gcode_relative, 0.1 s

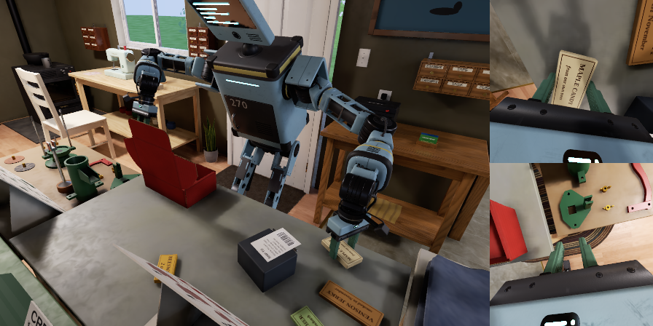R 441 -341 945, 34 0 -94, 0 -100 0, 30. L 476 592 828, 0 1 -100, 89 -45 0, 57. Base. Camera 1112 695 1424, -72 -51 -48, -58 81 2

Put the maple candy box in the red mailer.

T2 G91 G1 X-0.4 Y-0.5 Z18.9 A-0.2 B0.1 C-0.7 S52.3
